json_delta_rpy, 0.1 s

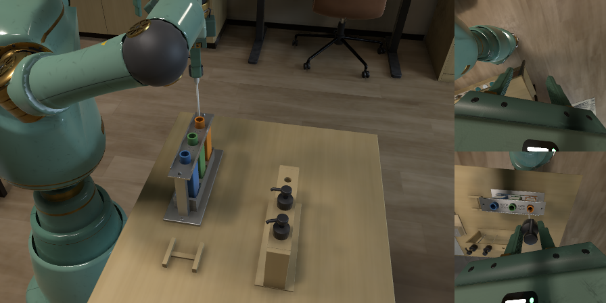R 395 -143 301, 0 -1 -100, 14 99 -1, 31. L 331 236 293, -7 11 -99, 86 51 0, 68. Base. Camera 265 -966 776, 18 73 -66, 97 -24 0

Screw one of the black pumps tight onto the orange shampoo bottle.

{"right": {"position": {"x": 0.6, "y": 1.0, "z": -4.4}, "rotation": {"roll": 0.6, "pitch": 0.4, "yaw": 0.0}, "grip": 0.19}}
